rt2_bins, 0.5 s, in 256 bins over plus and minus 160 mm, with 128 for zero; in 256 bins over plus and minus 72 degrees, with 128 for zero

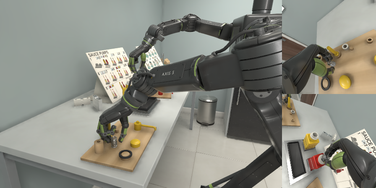R 539 -64 175, 0 0 -100, 77 64 0, 13, tips 15 32 125, 24 59 125, 7 60 125, -10 42 58, -21 41 53. L 475 388 41, 0 0 -100, -99 -16 0, 24, tips 15 -27 124, 24 -65 126, 7 -66 125, -10 -40 66, -21 -39 59. Base. Camera 232 896 372, 27 -91 -31, -96 -29 0

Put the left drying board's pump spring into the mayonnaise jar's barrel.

0 128 128 119 128 128 128 255 128 128 128 128 128 128 128 128 128 128 128 128 128 128 128 128 128 128 128 128 128 255 128 127 128 128 134 128 128 131 128 129 128 128 128 128 128 128 128 128
